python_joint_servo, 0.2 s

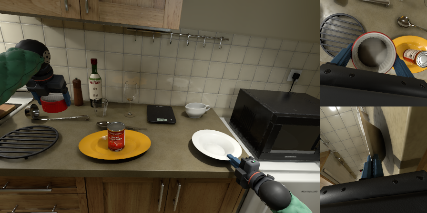R joints 30 25 -37 106 -8 -40 134, 913 -86 43, 96 26 -12, -12 -3 -99, 3. L joints 82 52 -62 62 72 -82 7, 1007 632 217, 39 0 -92, 0 -100 0, 89. Torso joints 686. Camera 350 313 538, 89 -12 -43, -8 -99 10
right.servo_j([0.529, 0.440, -0.650, 1.842, -0.132, -0.703, 2.334])
right.gripper.move(0.003)
left.servo_j([1.427, 0.907, -1.089, 1.080, 1.262, -1.438, 0.114])
left.gripper.move(0.089)
torso.move(0.686)

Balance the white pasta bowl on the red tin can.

right.servo_j([0.533, 0.442, -0.649, 1.846, -0.125, -0.708, 2.333])
right.gripper.move(0.000)
left.servo_j([1.427, 0.908, -1.089, 1.082, 1.262, -1.438, 0.114])
left.gripper.move(0.079)
